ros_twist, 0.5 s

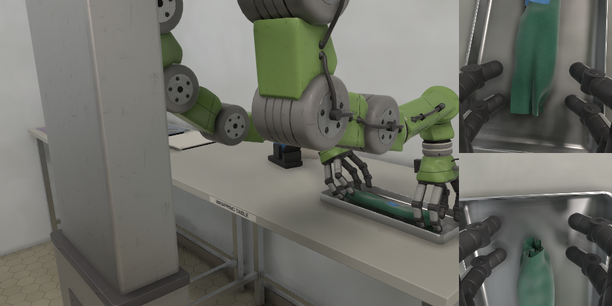R 567 -188 905, -1 -13 -99, -100 5 0, 62, tips 18 -39 146, 18 39 147, -18 39 147, -18 -39 147. L 573 44 913, 3 -57 -82, -100 -6 0, 62, tips 19 39 146, 18 -39 147, -18 -39 147, -18 39 147. Base. Camera -326 -585 1321, 59 76 -27, 79 -62 -4

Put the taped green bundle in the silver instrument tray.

right_twist: {linear: {x: 0.001, y: 0.000, z: 0.020}, angular: {x: 0.00, y: 0.00, z: 0.00}}
right_gripper: {position: 0.062}
right_thumb: {thumb_x: 0.000, thumb_y: 0.000, thumb_z: 0.000}
right_index: {index_x: 0.000, index_y: 0.000, index_z: 0.000}
right_middle: {middle_x: 0.000, middle_y: 0.000, middle_z: 0.000}
right_ring: {ring_x: 0.000, ring_y: 0.000, ring_z: 0.000}
left_twist: {linear: {x: 0.001, y: 0.008, z: 0.022}, angular: {x: 0.00, y: 0.00, z: 0.00}}
left_gripper: {position: 0.063}
left_thumb: {thumb_x: 0.000, thumb_y: 0.000, thumb_z: 0.000}
left_index: {index_x: 0.000, index_y: 0.000, index_z: 0.000}
left_middle: {middle_x: 0.000, middle_y: 0.000, middle_z: 0.000}
left_ring: {ring_x: 0.000, ring_y: 0.000, ring_z: 0.000}
cmd_vel: {linear: {x: 0.000, y: 0.000}, angular: {z: 0.000}}
